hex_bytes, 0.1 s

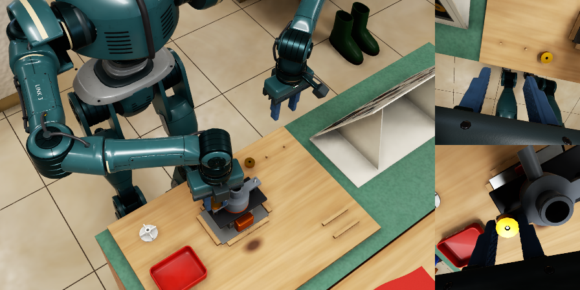R -1 971 541, 0 100 0, 94 0 34, 27. L 165 931 776, 0 100 0, -83 0 -56, 44. Base. Camera 1103, 0 81 58, 100 0 0

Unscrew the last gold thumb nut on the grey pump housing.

7FE8077FF802801578D8980080080080080080099D800800800
